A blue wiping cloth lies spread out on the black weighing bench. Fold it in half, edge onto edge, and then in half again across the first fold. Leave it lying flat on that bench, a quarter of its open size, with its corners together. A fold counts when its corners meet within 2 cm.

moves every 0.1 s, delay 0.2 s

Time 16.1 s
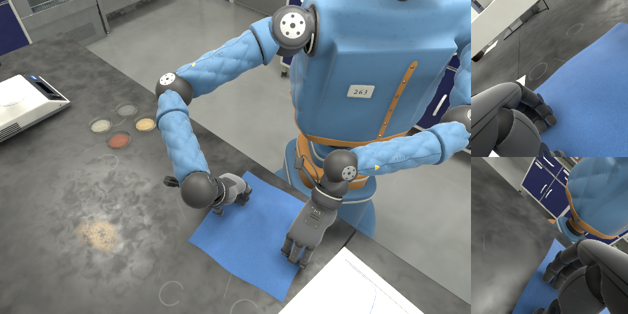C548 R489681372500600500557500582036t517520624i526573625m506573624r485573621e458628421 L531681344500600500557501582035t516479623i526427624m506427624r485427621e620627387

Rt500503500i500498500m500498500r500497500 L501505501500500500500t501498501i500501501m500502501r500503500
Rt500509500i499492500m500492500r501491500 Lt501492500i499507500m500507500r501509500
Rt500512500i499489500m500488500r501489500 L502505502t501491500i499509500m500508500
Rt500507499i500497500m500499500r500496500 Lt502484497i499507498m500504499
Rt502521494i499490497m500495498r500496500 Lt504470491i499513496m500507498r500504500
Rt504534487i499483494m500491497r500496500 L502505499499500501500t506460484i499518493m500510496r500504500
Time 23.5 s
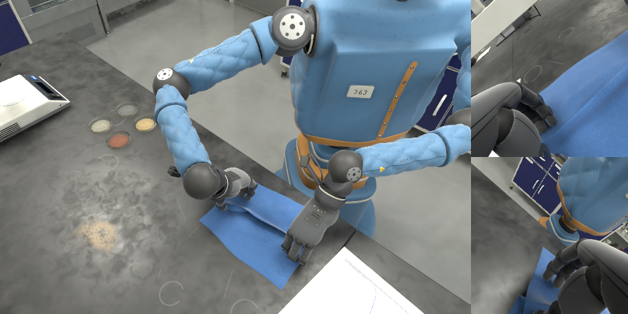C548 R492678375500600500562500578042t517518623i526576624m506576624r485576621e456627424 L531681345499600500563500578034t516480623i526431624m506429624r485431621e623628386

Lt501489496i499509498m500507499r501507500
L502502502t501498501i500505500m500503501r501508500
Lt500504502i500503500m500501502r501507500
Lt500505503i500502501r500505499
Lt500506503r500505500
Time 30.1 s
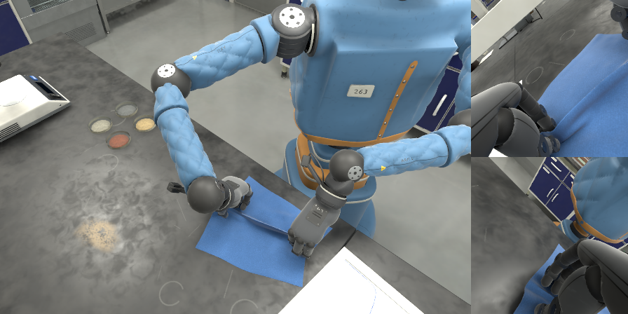C548 R491681370500600499551501586021t516526623i525565624m506564624r486565621e458619416 L532681345498600498563503577000t516461622i524449625m506450624r487452621e624629386

Rt500505500i500497501m500496501r500496500
Rt500506500i500497501m500496501r500496500
R500505502501500499500t500507499i500497500m500495500r500496500
Rt501506500i500495500m500495500r500496500
Rt501506500i500495500m500495500r500496500
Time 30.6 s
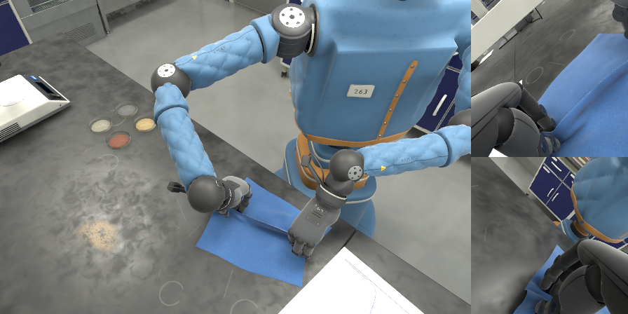C548 R491681370500600499551501586012t516531624i525560625m506558625r486559621e458619416 L532681345498600498563503577000t516461622i524449625m506450624r487452621e624629386

R501505501501500500500m500495500r500496500
Rt501507500i500495500m500495500r500495500
Rt500508499i500495500m500495500r500495500
R501506503t500508499i500495500m500496500r500495500
Rt500504499i500495499r500496500
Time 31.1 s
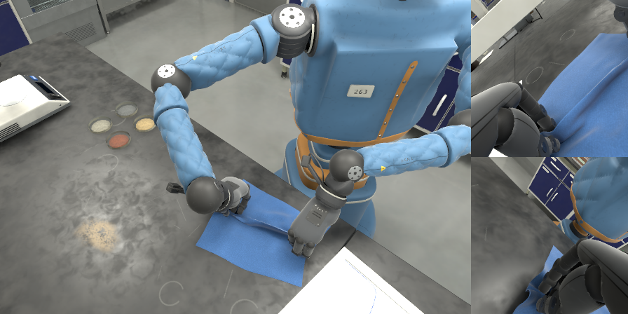C548 R490681370500600499551501586001t517535625i524554625m506551625r487552621e458619416 L532681345498600498563503577000t516461622i524449625m506450624r487452621e624629386

Rt501513496i500496498m500496498
Rt503527490i499488495m500492496
Rt505539481i499482491m500489493
Rt506542479i498480490m500488493
hold
hold
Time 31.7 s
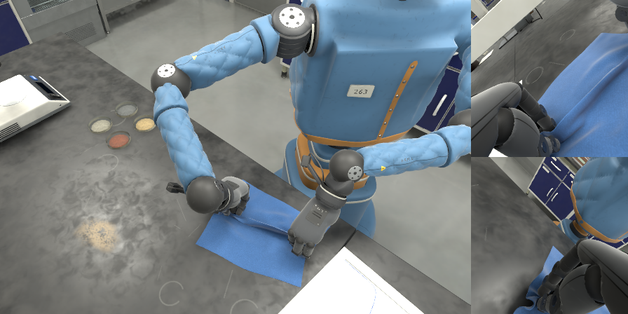C548 R490681370500600499551501586000t516537624i524549624m506550625r487548621e458619416 L532681345498600498563503577000t516461622i524449625m506450624r487452621e624629386

Rm500487493
hold
R501503503
R501500503
R501496502
R500494501
R500493500t506535482i499483491m500489494r500502500
R500495500t503517492i500498497m500501497r499509501
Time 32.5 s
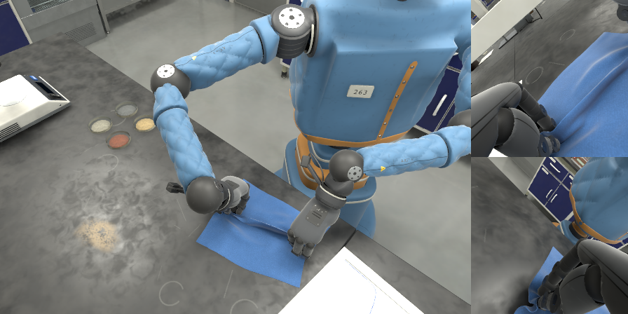C548 R490680370500600500551500586000t516538624i524550624m506550626r487548621e458619416 L531681345498600498563503577000t516461622i524449625m506450624r487452621e624629386

R500497500500499500500t501495499i501512501m500516501r499516501
R500498499t501486500i501513500m500513500r498520501
R500499499t501481501i502517500m500515499r499513500
R500499500t500487501i501511500m500507499r499506499
R500499500499499501500t500496500i500505500
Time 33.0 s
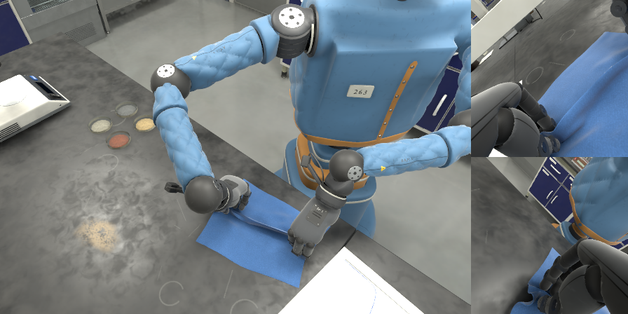C548 R490679369501600500550499586019t517529624i525564625m506565625r486567622e458618416 L532681345498600498563503577000t516461622i524449625m506450624r487452621e624629386

R500498500
R500498500
R500499500
R501501500
R501503501
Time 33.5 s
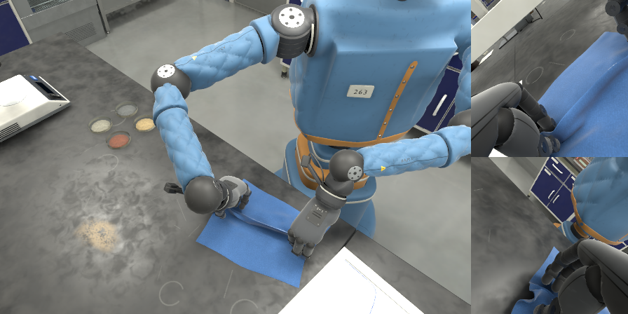C548 R489679369500600500550501587028t517525624i526569625m506569625r486568621e458618416 L532681345498600498563503577000t516461622i524449625m506450624r487452621e624629386

R501505501
R501506501
R501504501
hold
hold
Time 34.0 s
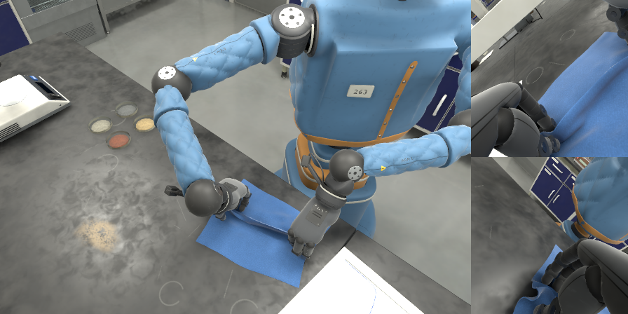C548 R489681369500600500550500587027t517524624i525568624m506568624r485568621e458619415 L532681345498600498563503577000t516461622i524449625m506450624r487452621e624629386

R500500500t500501500
R501496501
R502495503
R502495504
R502498504500501500500
R502501503
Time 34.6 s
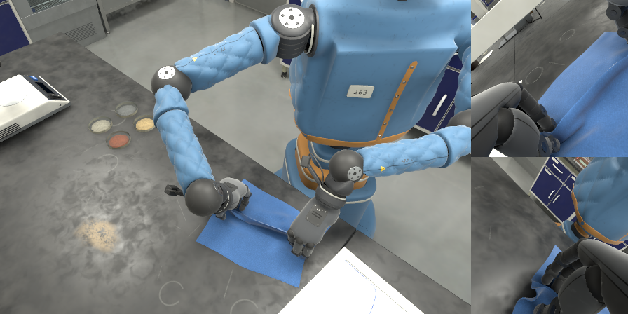C548 R489680369500600500550500587027t517525624i526569625m506569625r486568621e458619415 L531681345498600498563503577000t516461622i524449625m506450624r487452621e624629386

R502504502
R501506501
R501505501
Rt500503500i500498500m500497500r500497500
Rt500505500i500496500m500495500r500495500
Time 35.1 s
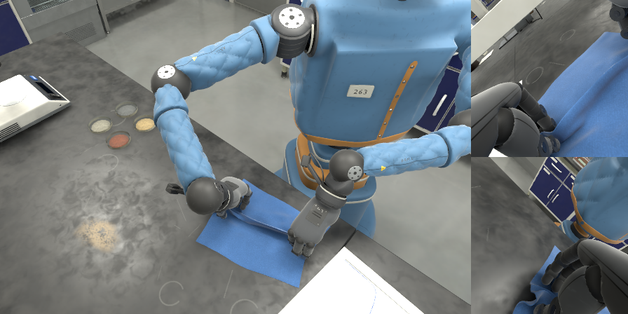C548 R490681370500600500550500586027t517525624i525569624m506569624r486568621e458619416 L532681345498600498563503577000t516461622i524449625m506450624r487452621e624629386

hold
Rt500505500i500496500m500495500r500495500
Rt500505500i500497500m500495500r500495500
Rt500506499i500497500m500495500r500495500
Rt500507499i500497500m500495500r500495500
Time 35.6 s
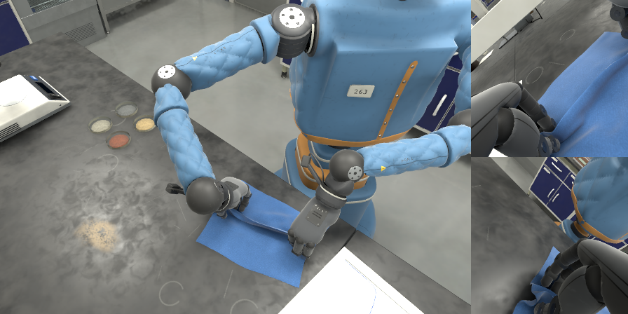C548 R490681370500600499550501586020t517527624i525565624m506563624r486563621e458619416 L532681345498600498563503577000t516461622i524449625m506450624r487452621e624629386

Ri500497500m500495500r500495500
R501505502t500505500i500497501m500495500r500495500
Rt500504500i500497501m500495500r500495500
Rt500505500i500496500m500495500r500495500
Rt500505500i500495500m500495500r500495500
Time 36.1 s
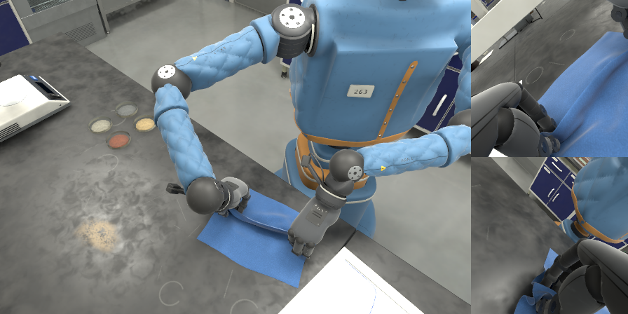C548 R490681370500600499550501586009t517532624i525560624m506555624r487555621e458619416 L532681345498600498563503577000t516461622i524449625m506450624r487452621e624629386

Rt500505500i500495500m500495500r500495500
Rt500506500i500496500m500496500
Rt500507500i500495500
Rt500502499i500495499m500499499
Rt500505498i500497499m500498499
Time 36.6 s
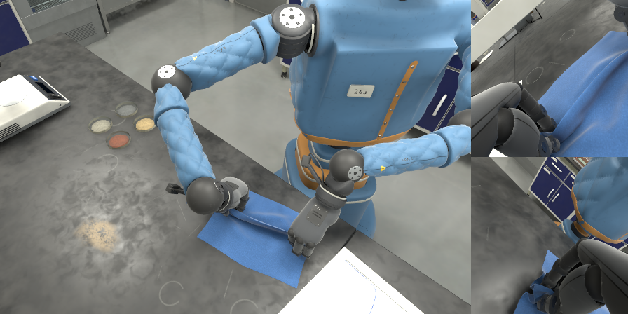C548 R490681370500600499550501586000t517536624i524553625m506549625r487548621e458619416 L532681345498600498563503577000t516461622i524449625m506450624r487452621e624629386

Rt502519493i499491496m500494497
Rt504533486i499485493m500490495
Rt506542479i498479489m500487493
hold
hold
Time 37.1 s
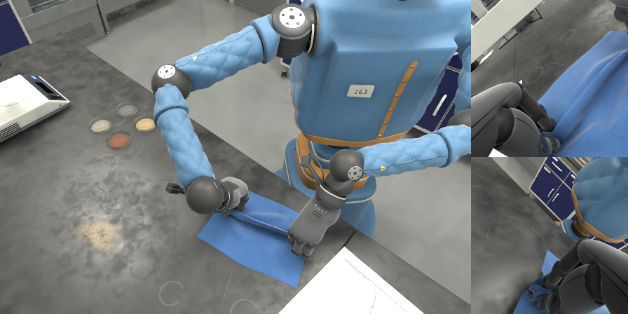C548 R490681369500600499550501586000t517538624i524551625m506549625r487548621e458619416 L532681345498600498563503577000t516461622i524449625m506450624r487452621e624629386

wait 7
R501505502502500500500
hold
hold
L501497501t506467483
L501496501t504476489i499514493m500505497r500496500
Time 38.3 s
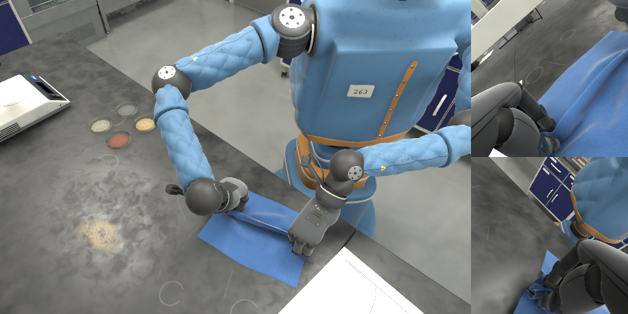C548 R490681369500600500551500586000t516539624i524551625m506550625r487548621e458619416 L532681345498600498563503577000t516461622i524449625m506450624r487452621e624629386

Lt502493497i500498499m500494499r499489501
L500498500501500499500t501506501i501487501m500488501r499486500
L500498500t501509502i501486501m500487501
L500498501501500500500t501512502i501489499r499494499
L500499501501500500500t500506501i500497499m500497500r500497500
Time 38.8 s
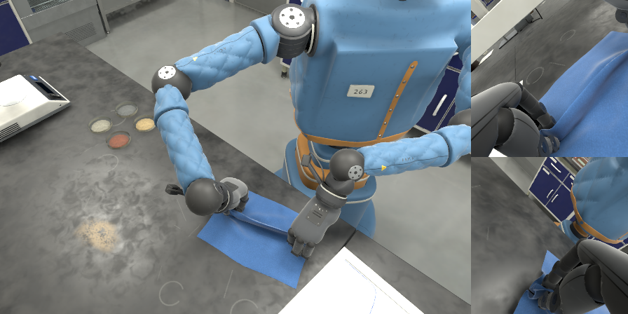C548 R490681369500600500551500586000t516539624i524551625m506550625r487548621e458619416 L532680345499600498563502577003t517462622i524442625m506442624r486441621e623628386

Lt500502500
L500500501t500499500
L501502501t500499500i500501500
L501504501
L501505501
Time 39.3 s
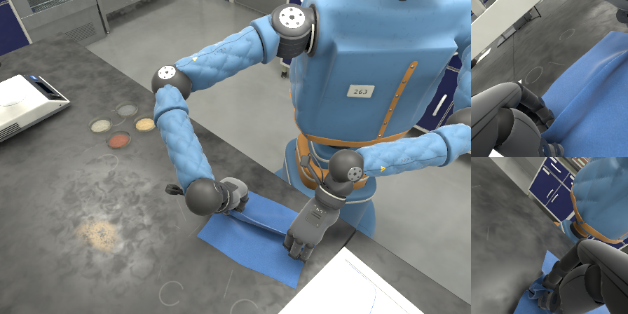C548 R490681369500600500551500586000t516539624i524551625m506550625r487548621e458619416 L531680345499600500563501577017t517470624i525436624m506437624r486437621e623628387

hold
L501505500500499499500
hold
L502505500500500500500
hold
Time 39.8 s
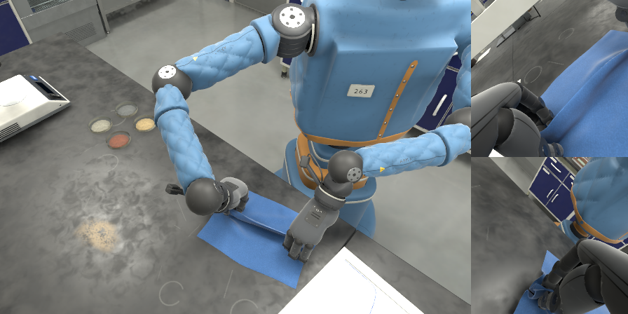C548 R490681369500600500551500586000t516539624i524551625m506550625r487548621e458619416 L531681345499600500563501577017t516470624i525437624m506437624r486437621e622628387

hold
Lt501497500i500502500m500502500r500503500
Lt501495500i500504500m500504500r500505500
L502506501m500504500r500505500
Lt500494500i500504500m500504500r500505500
L502506500t501493499i500504500m500505500r500505500
